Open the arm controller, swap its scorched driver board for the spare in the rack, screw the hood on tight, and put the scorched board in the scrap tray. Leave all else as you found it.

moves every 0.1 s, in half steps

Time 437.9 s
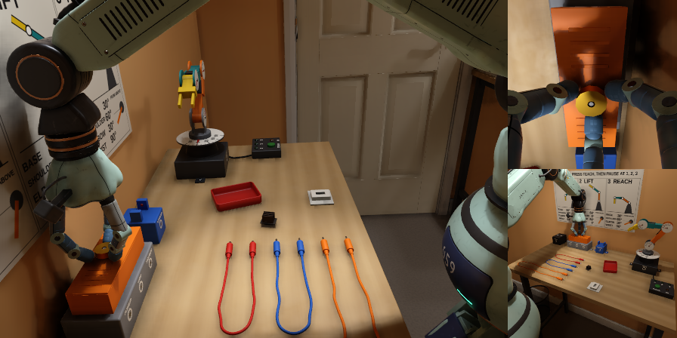C526 R441582360501600499415501552028t500477646i519511646m482512646e520486368

Rm497501500
Rt500499500i502501500m497501500
Rt500499500
Ri501501500m498500500
R500500500500492500500
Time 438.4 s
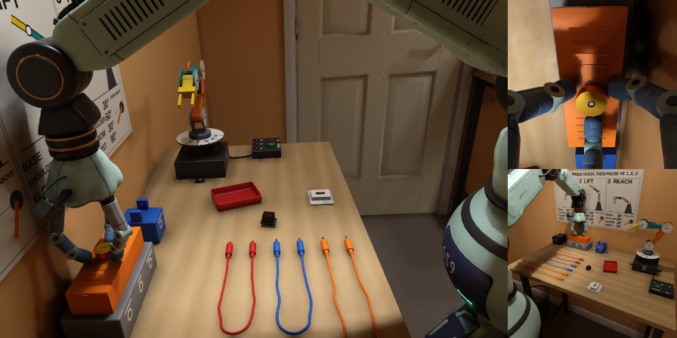C526 R441582360501600499415501552033t500475646i522512647m479513646e520486368

R500500500500456500500
R500500500500422500500
R500500500500408500500
R500500500500408500500
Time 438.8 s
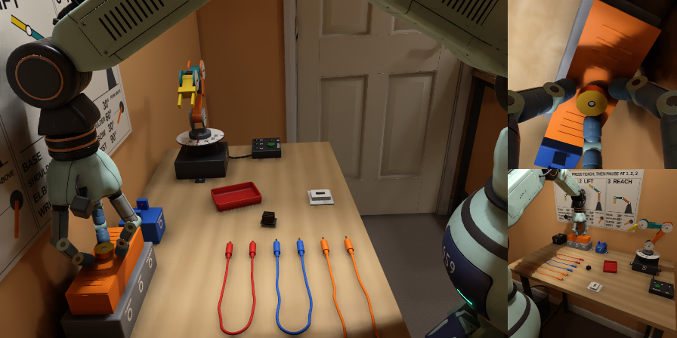C526 R441582360501600500400501506034t500475646i522513647m478513646e520486368

R500500500500404500500
R500500500500414500500
R500500500500450500500
hold
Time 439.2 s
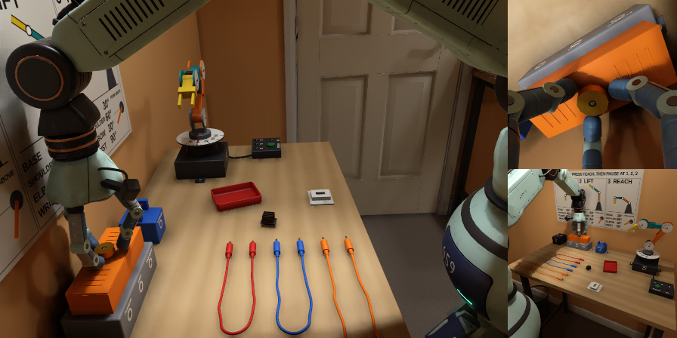C526 R441582360501600500414501450034t500475646i522513647m478513646e520486368

hold
Rt500504500i496498500m504498500
R500500498
Rt500504500i496498500m504498500
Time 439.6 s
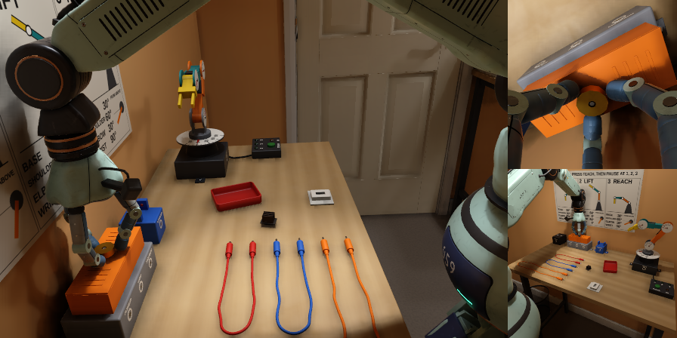C526 R441582360501600500414501449027t500478646i519511647m481511647e520486368

Rt500504500i496497500m504497500
Rt500501499i498499499m502499499
Rt500505498i494496497m506497497
Rt500507496i491495495m509495495
Rt500509497i490494495m510494495
R498500500500508500500t500508497
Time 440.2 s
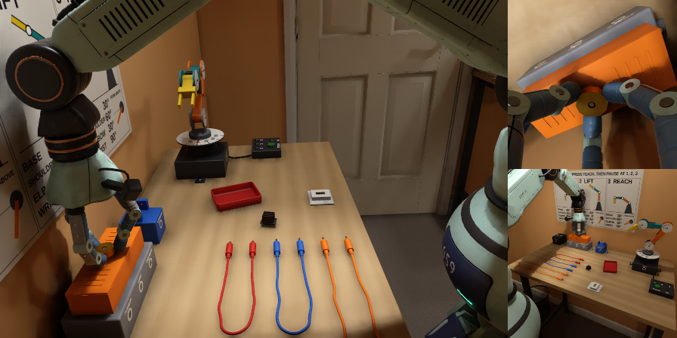C526 R441582360501600500414501449022t500480646i517509646m484509646e520486367

R498500500500544500500
R500500500500578500500m508495496
R500500500500592500500t500508496i489496495m509494495
R500500500500594500500t500510496i487495494m510493495
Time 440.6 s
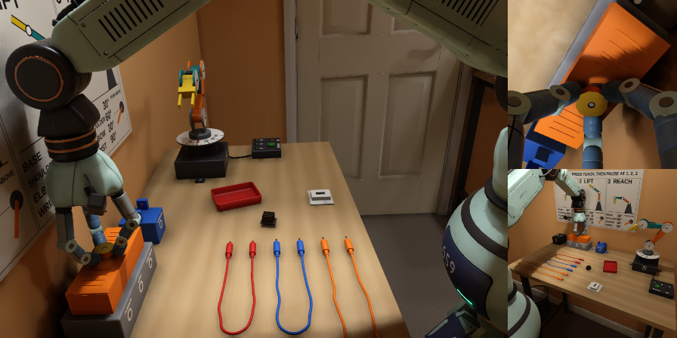C526 R441582360501600500400501505022t500480646i517509646m484510645e520486368

R500500500500594500500t500511495i486494493m512492493
R500498500500584500500i485493493m513491493
R500498500500550500500
R500500500500518500500
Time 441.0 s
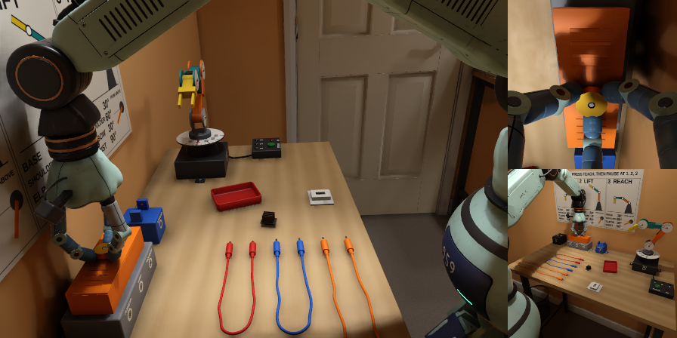C526 R441582360501600499415501552021t500481646i516509646m484509646e520486368

Rt500509496i488495494m511493494
Rt500507497i491496496m508494496
Rt500505498i493497497m506496497
Rt500502499i498499499m502499499
Rt500499500i501500500m499500500
Rt500497500i503501500m497501500
Rt500497500i503502500m497501500
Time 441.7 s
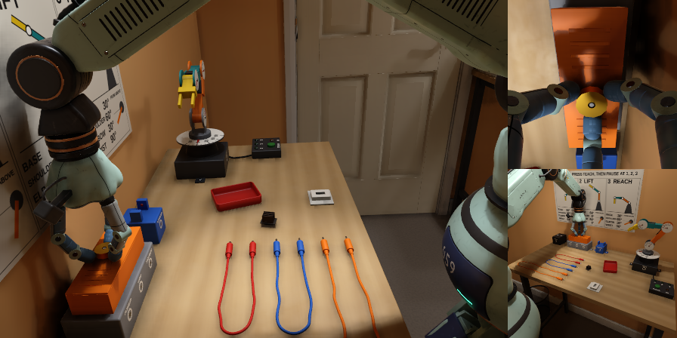C526 R441582360501600499415501552025t500479646i518510646m482510646e520486368

Rm498501500
Ri502502500m498501500
Rt500498500i502502500m498501500
hold
Rm498501501
R500500500500490500500t500499501
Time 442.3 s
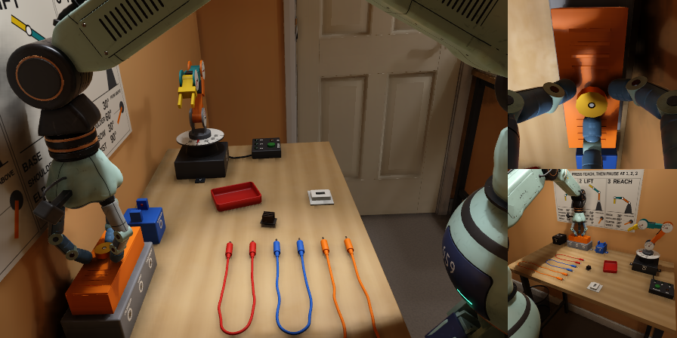C526 R441582360501600499415501552033t500475646i521512646m479512646e520486368

R500500500500456500500
R500500500500422502500
R500500500500408502500
R500500500500404500500
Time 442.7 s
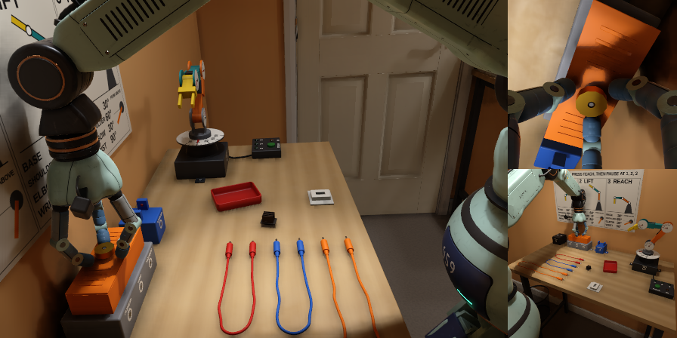C526 R441582360500600500400501506034t500474647i522513646m478512647e521485368

R500500500500404498500
R500500500500414500500
R500500500500450500500
hold
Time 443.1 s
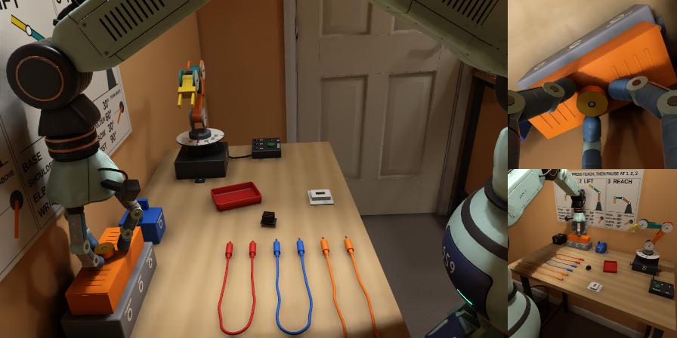C526 R441582360501600500413501450034t500474647i522513646m478512647e520486368

hold
Rt500506500i497498501m505498500
hold
Rt500506500i496498501m505497500
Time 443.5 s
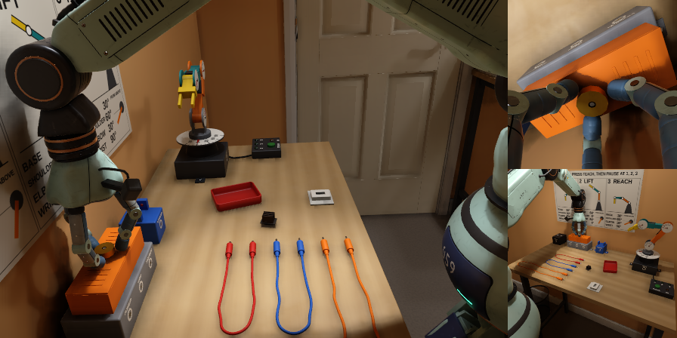C526 R441582360501600500414501449028t500479647i520512647m481511647e520486368

Rt500504500i495497500m505497500
Rt500504498i496497498m504498498
Rt500507497i493496496m508496496
Rt500509495i491495494m510494494
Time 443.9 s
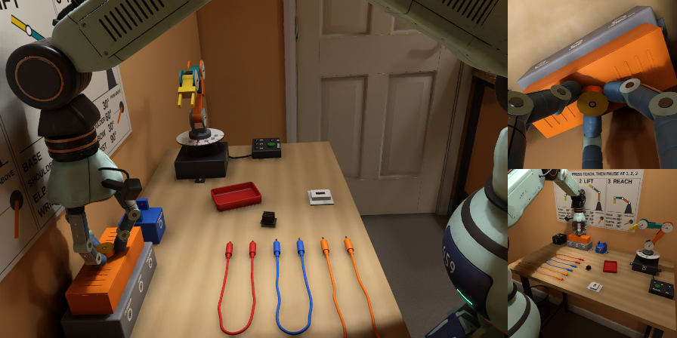C526 R441582360501600500414501450023t500480647i517510647m483510647e520486368

Rt500509496i490494495
R500498500500508502500m510494495
R498498500500542500500
R498498500500578500500
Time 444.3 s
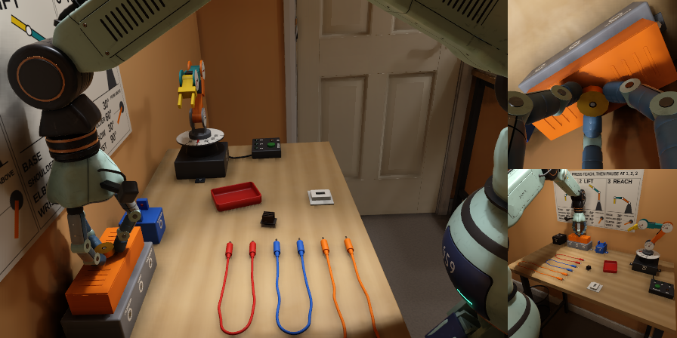C526 R441582360501600500411501455022t500481646i517509646m484509646e520486368

R498498500500594500500
R498498500500594500500t500511495i488495494m511493494
R498498498500594500500t500512494i487494493m512493493
R498498498500586500500t500509496i490495495m509494495
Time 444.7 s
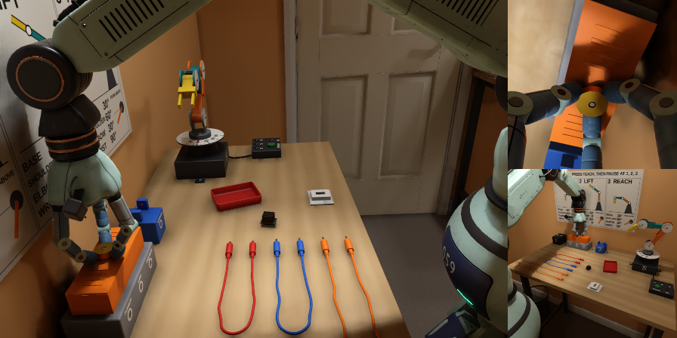C526 R441582360501600500403501523021t500481646i517509646m484509646e520486368

R498498500500550502500t500502499i498498499m503499499
Rt500498500i502500500m499501500
R498498500500502500500t500497500i504502500m498502500
Rt500496500i505503500m497503500
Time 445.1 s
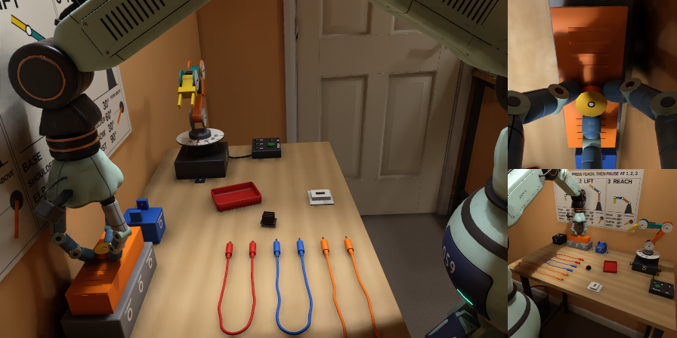C526 R441582360501600499415501552026t500478647i518510646m482510646e520486368

Ri503502500
hold
Rt500499500i501501500m498501500
Rt500499500
Ri501501501
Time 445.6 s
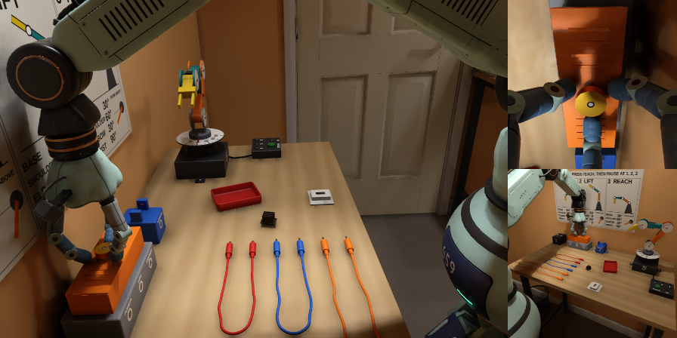C526 R441582360501600499415501552033t500475647i521512646m479512646e520486368

R500500498500492500500
R500500498500456500500
R500500500500422500500
R500500500500408500500
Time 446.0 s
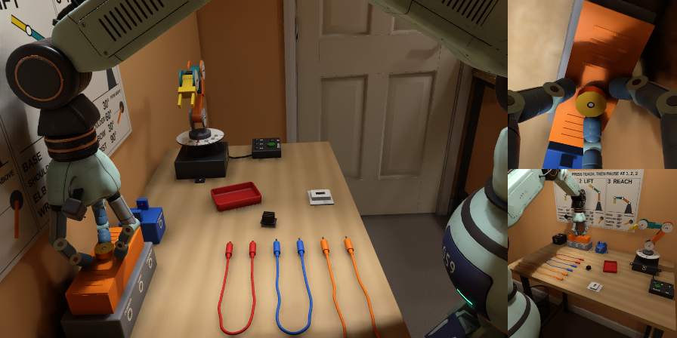C526 R441582360501600500401501514034t500475647i522513647m478512646e520486368

R500500500500406500500
R500500500500406500500
R500500500500416500500
R500500500500450500500
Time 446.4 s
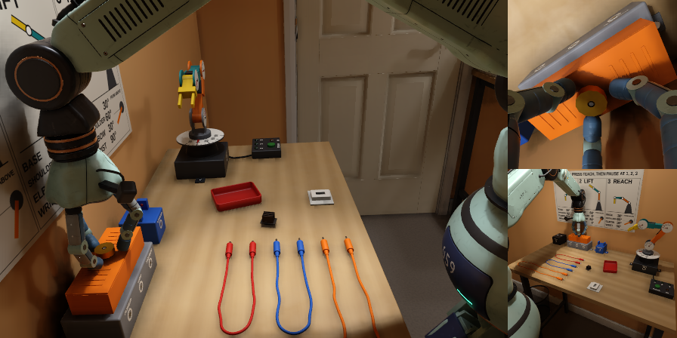C526 R441582360501600500412501452034t500475647i522513647m478512646e520486368

hold
R500500500500498500500
Rt500505500i495497500m504498500
hold
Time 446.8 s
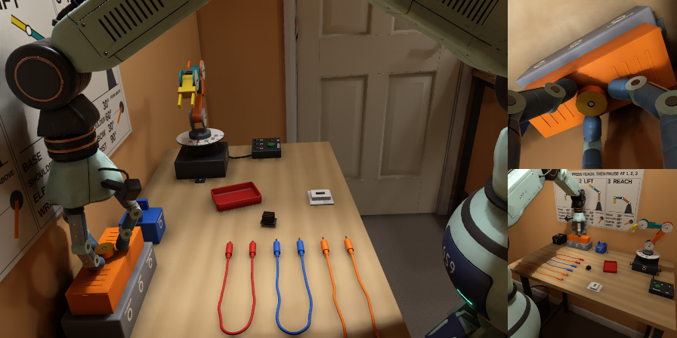C526 R441582360501600500414501449033t500476647i521512647m479512646e520486367

Rt500505500i495497500m504498500
Rt500505500i496498500m504498500
Rt500503499i496498498m502499499
Rt500506497i492495496m507496497
Rt500509495i488493493m510494494
hold
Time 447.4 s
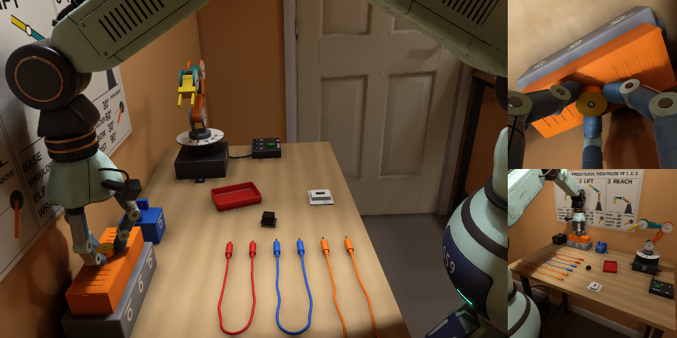C526 R441582360501600500414501449022t500480647i516510647m484510646e520486367

R500498500t500509496i489493494
hold
R500498500500508500500i490493495m508495496
R500498500500544500500
R500498500500578500500
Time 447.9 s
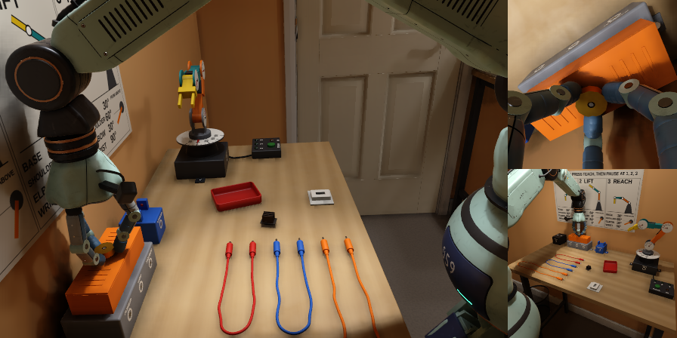C526 R441582360501600500407501463021t500480646i516509646m484510645e520486368

R500498500500590500500i489493494m509493495
R500498500500594500500t500511495i487493493m510492494
R500498500500594500500t500512495i486492493m512491494
R500498500500586500500i485491492m512491493
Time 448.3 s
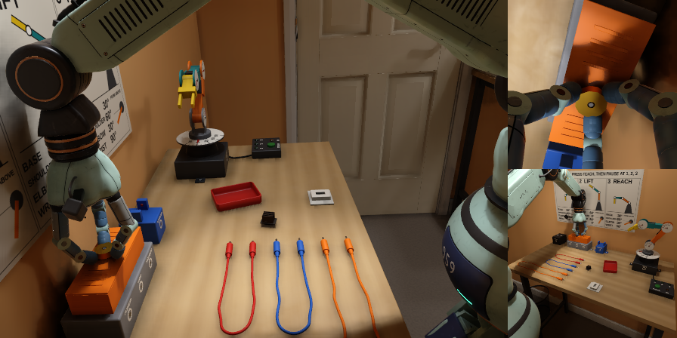C526 R441582360501600499405501531021t500481646i516509646m484510645e520486368

R500498500500552500500t500512494i486491492
hold
Rt500510496i489492494m510493495
Rt500508496i491494495m508494496
hold
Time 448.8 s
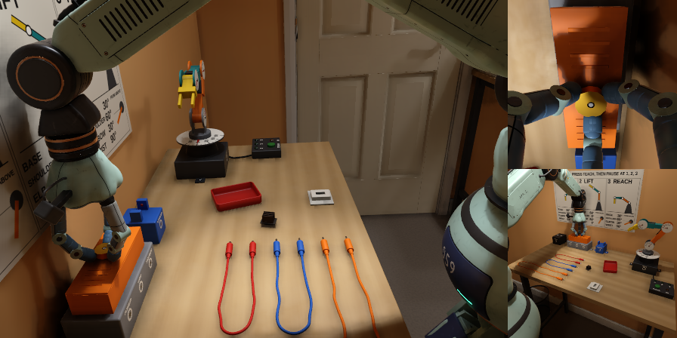C526 R441582360501600499414501552021t500480646i516509646m484510646e520486368

R500498498
R500496498
hold
Rt500510496i490492494m510492494
Rt500511495i488491493m511491493
Rt500513494i486490492m513491492
Rt500512495i487491493m512491493
Rt500506498i494496497m506496497
Rt500499500i501500500m499500500
Rt500497500i502501500m498501500
Rt500496500i504502500m497502500
hold
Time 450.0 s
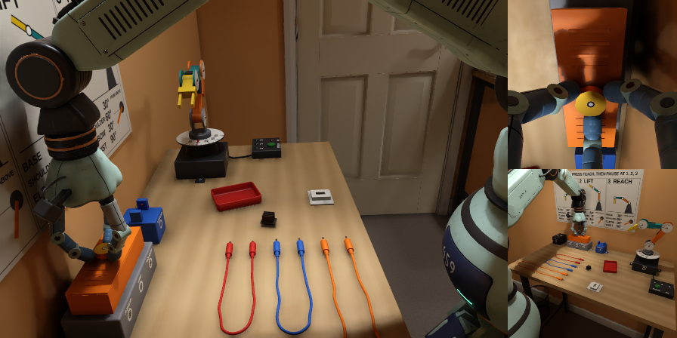C526 R441581360501600499414501552027t500478646i518510646m481511646e520486368

Ri502501500
Ri502501500m499501500
Rt500499500i502501500m498501500
hold
Rt500499500
R500500500500476500500
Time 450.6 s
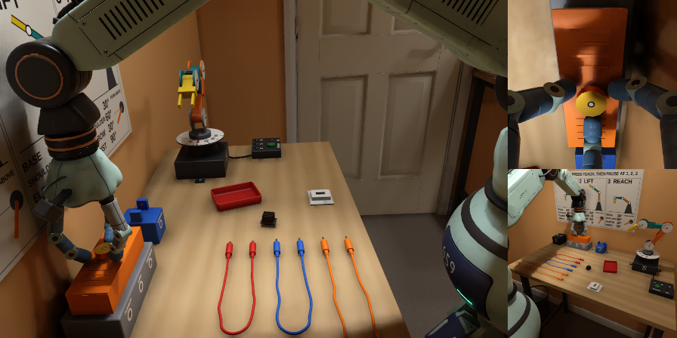C526 R441581360501600499414501552033t500475646i521512646m479513646e520486368

R500500500500438500500m499500500
R500500500500412500500i501500500m499500501
R502500500500406500500
R500500500500404500500
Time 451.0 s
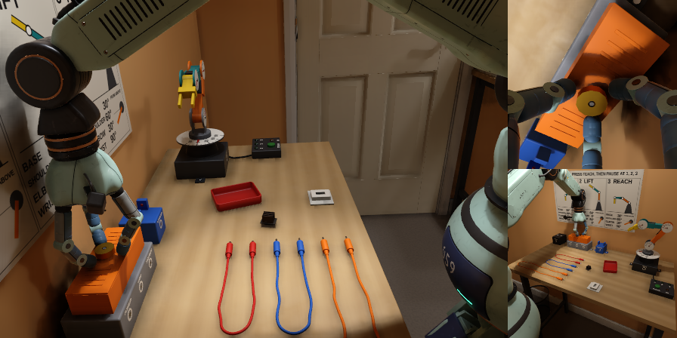C526 R441581360501600500401501487034t500475646i522512646m478513647e520486368

R500500500500404500500
R500500500500432500500
R500500500500472500500
hold
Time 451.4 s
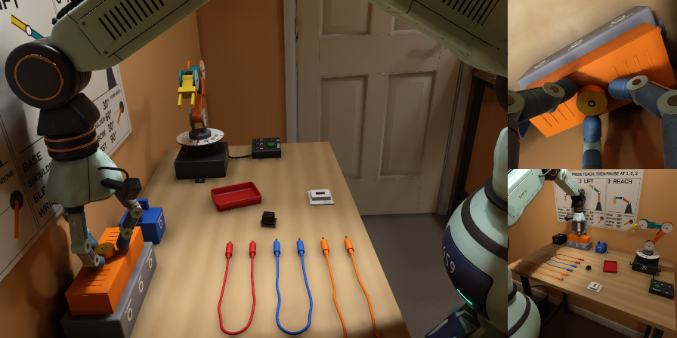C526 R441581360501600500414501450034t500475646i522512646m478513647e520486367

Rt500501500i499500500m501499500
R500500500500500500500t500504500i496498500m505497500
hold
Rt500504500i496498500m505497500
Rt500504500i496498500m504498500
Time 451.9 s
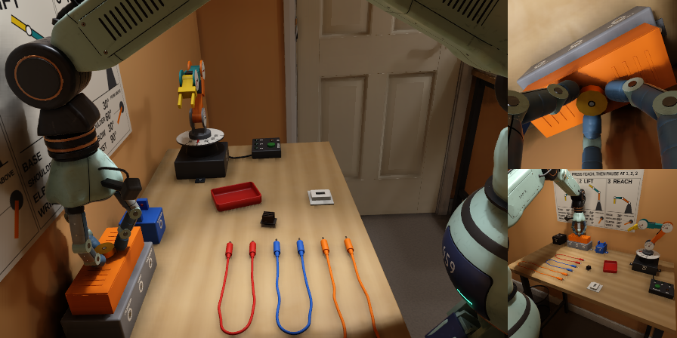C526 R441582360501600500414501449026t500478647i519511646m482510647e520486367

R498498500t500501500i498499500m501500499
Rt500505498i494497497m507496496
Rt500510495i489494494m513493493
R500500500m511494495
Rt500509496i491495495
Rm510494495
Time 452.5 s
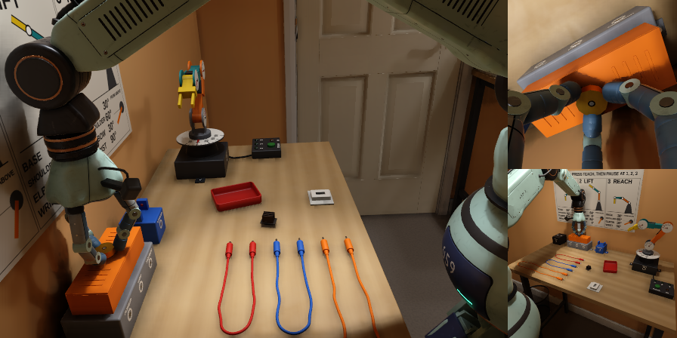C526 R441582360501600500414501449022t500480646i516509646m484509646e520486367

R498498500500524500500i490495495
R498498500500564500500t500509496m511493494
R500500500500588500500
R500500500500592500500t500511495i488495494m512492493
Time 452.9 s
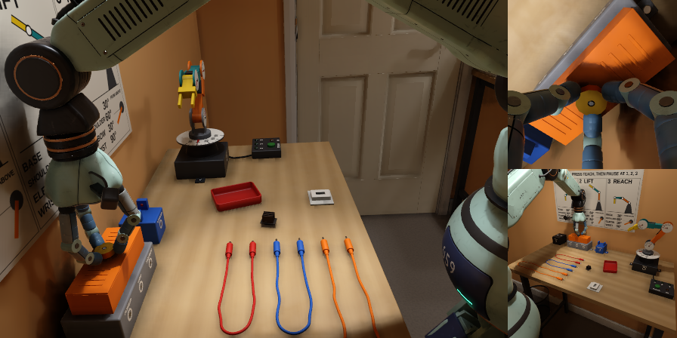C526 R441582360501600500401501487022t500480646i517508645m485509646e520486368

R500498500500594500500t500512495i486494493m513491493
R500498500500594500500
R500498500500568500500t500505498i493497497m506495497
R500498500500532500500t500499500i501500500m500501500
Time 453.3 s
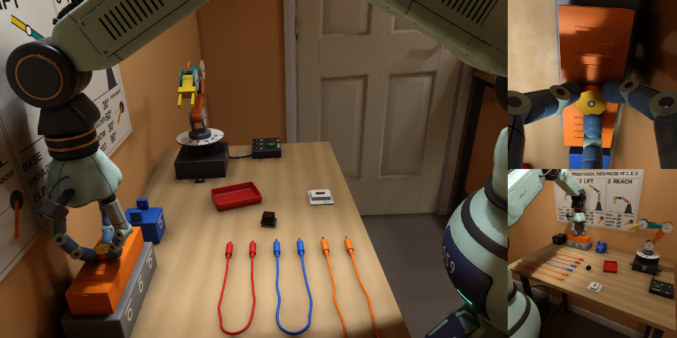C526 R441582360501600499411501546021t500480646i516508645m484509646e520486368

Rt500497500i502501500m498501500
R500500500t500496500i503502500m497502500
hold
Rt500499500
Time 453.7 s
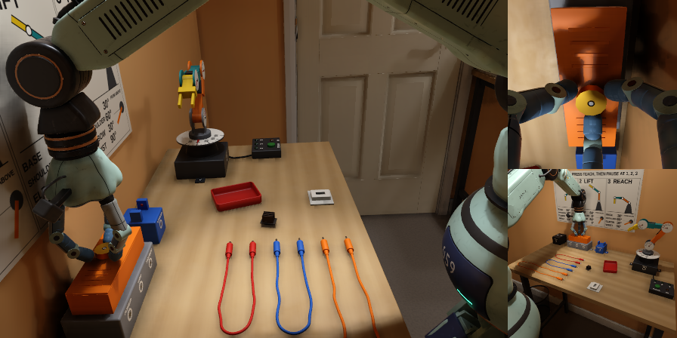C526 R441581360501600499415501552029t500476646i520510646m481511646e520486368

Rt500499500i502502500m497501500
Ri502502501
hold
hold
R500500500500474500500
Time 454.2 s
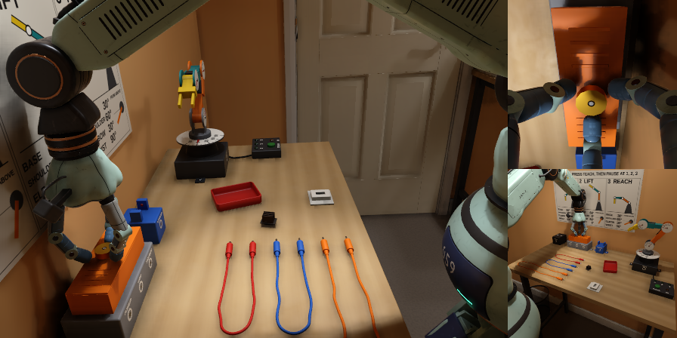C526 R441581360501600499415501552033t500475646i522512646m479512646e520486368

R500500500500436500500
R500500498500414500500
R500500498500408500500t500499500
R500500500500406500500
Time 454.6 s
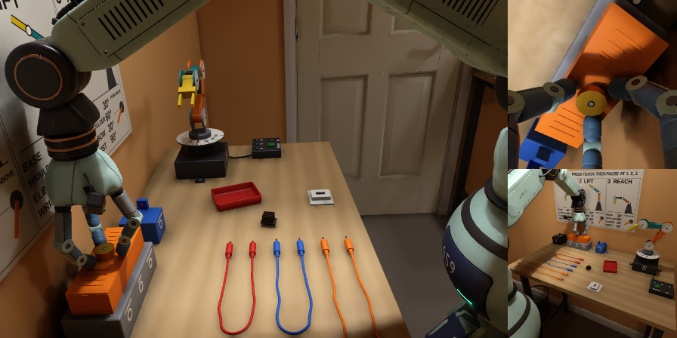C526 R441581360501600500400501497033t500475646i522512647m479512646e520486368

R500500500500404500500
R500500500500430500500
R500500500500470500500
hold
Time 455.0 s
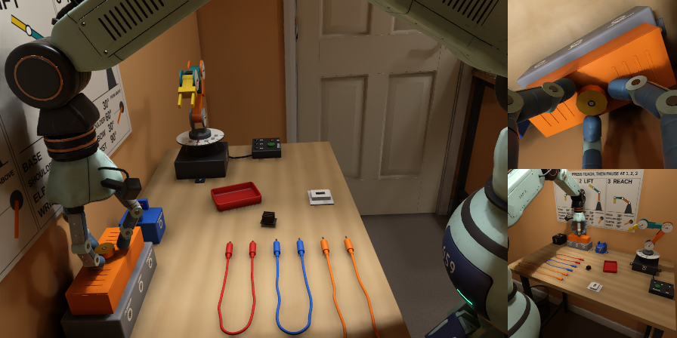C526 R441581360501600500414501449034t500474646i522512647m479512646e520486367

Ri499500500
Rt500504500i496498500m503498500
hold
Rt500504500i496498500m503498500
Rt500504500i496498500m504498500
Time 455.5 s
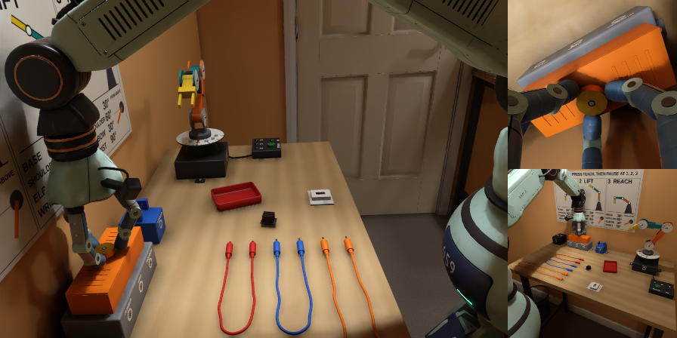C526 R441581360501600500414501449027t500478646i518510647m481511646e520486367

Rt500504500
Rt500501500i498499499m501500500
Rt500505498i492496496m507496497
Rt500510495i486492492m513493493
Rt500512494i484491491m515491491
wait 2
Rm514493493
R500498500500526500500
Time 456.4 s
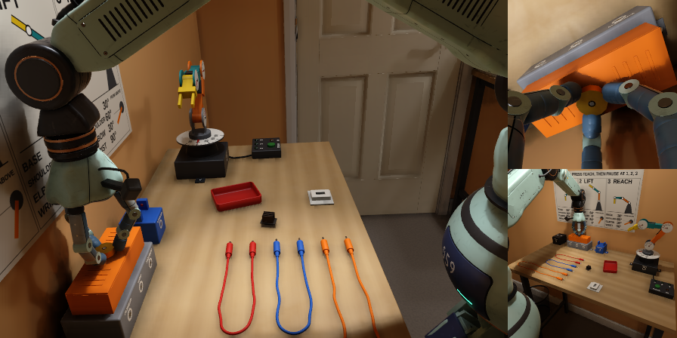C526 R441582360501600500414501449021t500481646i516509646m484509645e520486367

R500498500500564500500
R500498500500586500500
R500498498500594500500
R500498498500596500500
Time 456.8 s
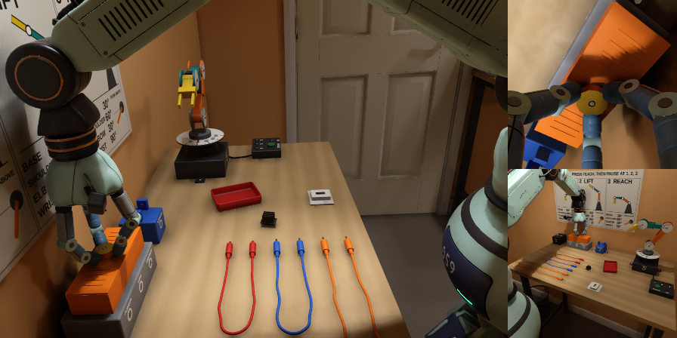C526 R441582360501600500400501505021t500481646i516509646m484509646e520486368

R498498500500594500500
R498498500500570500500
R500498498500530502500
hold
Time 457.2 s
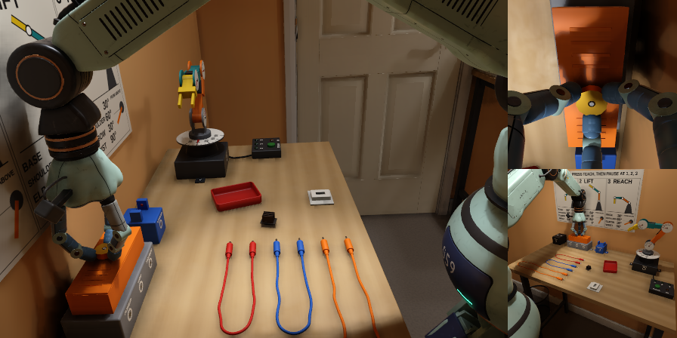C526 R441582360501600499415501552021t500481646i516509646m484509646e521486368

R498498498500500500500
hold
Ri486491492
Rt500505498i493496497m507497497
Rt500499500i501500500m500501500
Rt500498500i502501500m498501500
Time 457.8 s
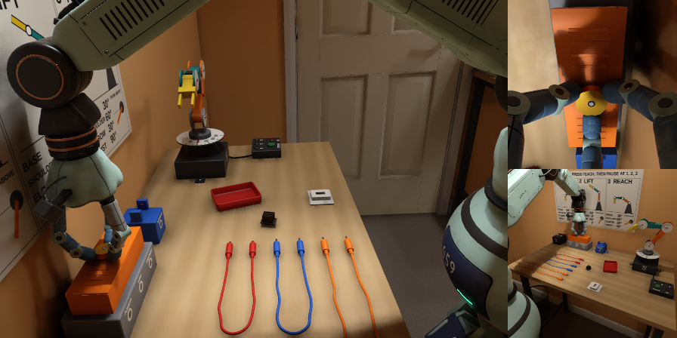C526 R441582360501600499415501552024t500479646i516510646m482510646e520486368

Rt500496500i504502500m497502500
hold
Ri502501500
Rt500500499
Rt500500501i502501500m499501500
Rt500499500
hold
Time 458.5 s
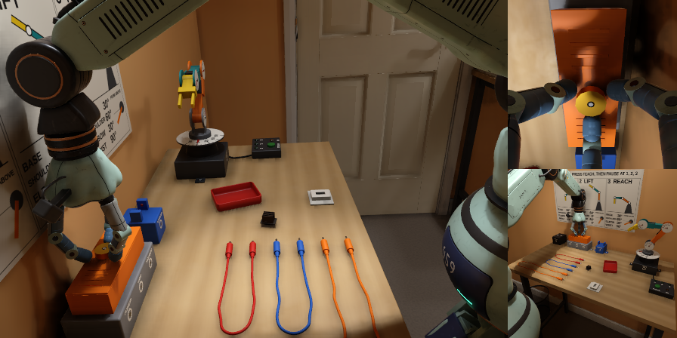C526 R441581360501600499415501552031t500476646i520512646m479512646e520486368

R500502500500474500500t500499500m499501500
R500502500500436500500i501501500
R500500500500414500500
R500498500500406500500
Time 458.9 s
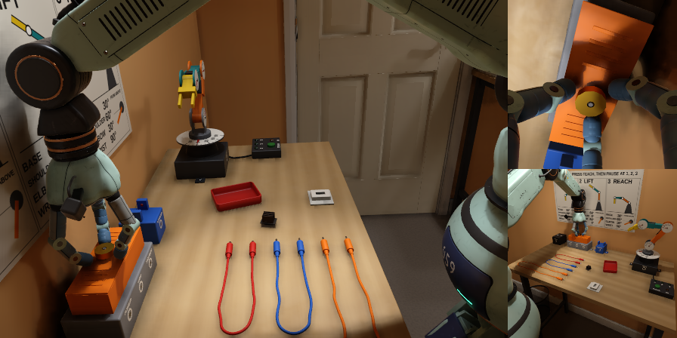C526 R441582360501600500401501515034t500475646i522513646m478512646e520486368

R500500500500404500500
R500500500500406500500
R502500500500430500500
R502500500500470500500
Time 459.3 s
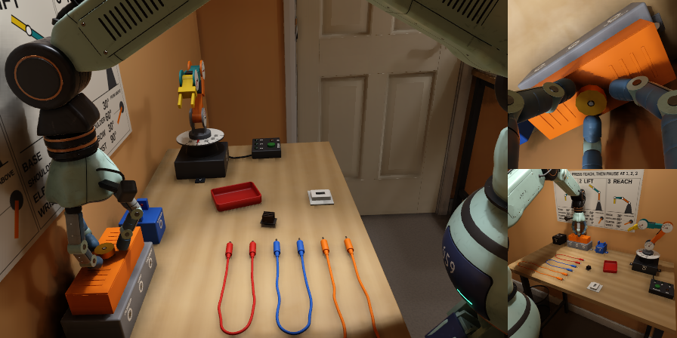C526 R441582360501600500413501452034t500475646i522513646m478513646e520486368

R500500500500494500500
Rt500501500
Rt500504500i497498500m503498500
Rt500504500
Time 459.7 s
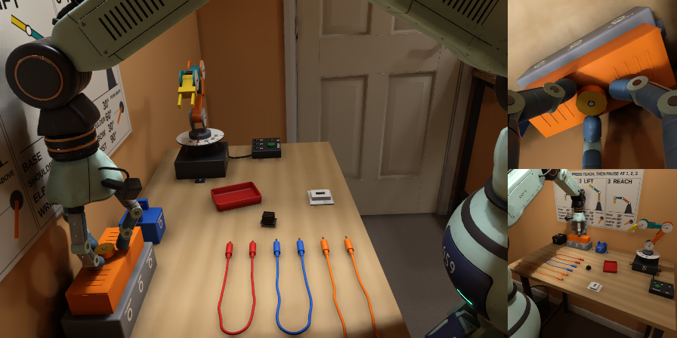C526 R441582360501600500414501449033t500476646i521513646m479512646e520486368

Rt500504500i497498500m503498500
Rt500504500i497498500m504498500
Rt500504500i497498500
Rt500499500i497498500m504498500
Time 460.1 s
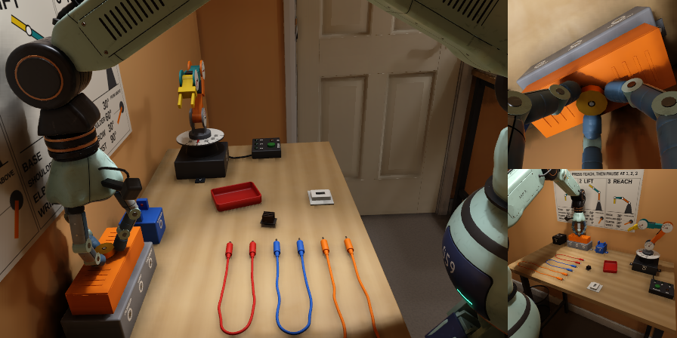C526 R441581360501600500414501449024t500480647i518510646m482510647e520486368

Rt500503499i497498499m503498499
Rt500508496i491495495m509495495
Rt500514494i486492492m514492492
Ri486492492m515491492
Rm514491492
Ri487491493
R500498500500524500500
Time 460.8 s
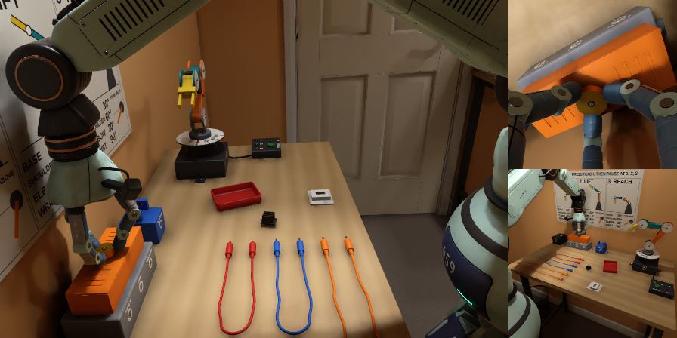C526 R441582360501600500414501449021t500481646i516510645m484509646e520486368

R500498500500564500500
R500498500500588500500
R500498498500594500500
R500498498500594500500
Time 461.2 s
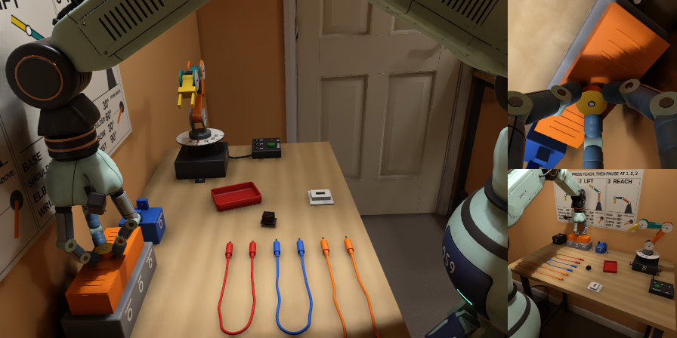C526 R441582360501600500400501496021t500481646i516509645m485510646e520486368

R500498500500594500500i488492494m512490493
R500498500500572500500t500506498i494496497m506495497
R500498498500530500500t500499500i501500500m500501500
Rt500498500i502501500m498501500
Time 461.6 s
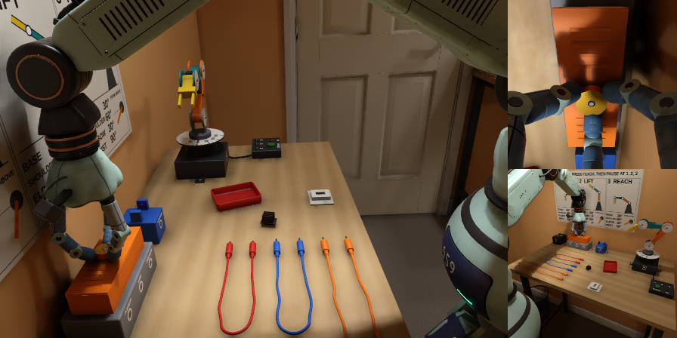C526 R441582360501600499415501552023t500480646i517510646m484511646e520486368

Rt500496500i504502500m497502500
R500500500
Ri502501500
Rt500498500m498500500
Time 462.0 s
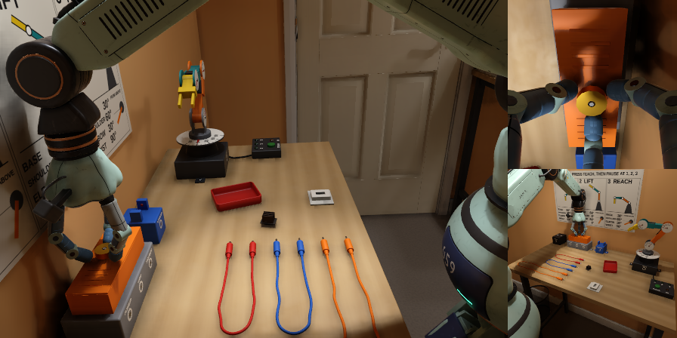C526 R441581360501600499415501552031t500476646i520511646m480512646e520486368

Ri501501500m498500500
Rm498500500
Rt500499500i502501501
R500500500500476500500
R500500500500436500500m499500500
R500500500500412500500
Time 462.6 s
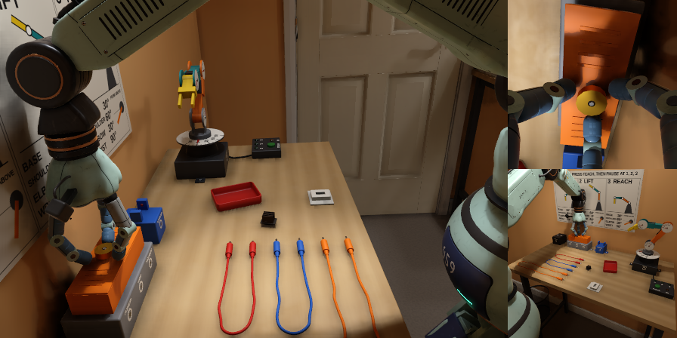C526 R441581360501600499408501540034t500475646i522512647m479512646e520486368

R500500500500406500500
R500500500500406500500
R500500500500404500500
R500500500500430500500
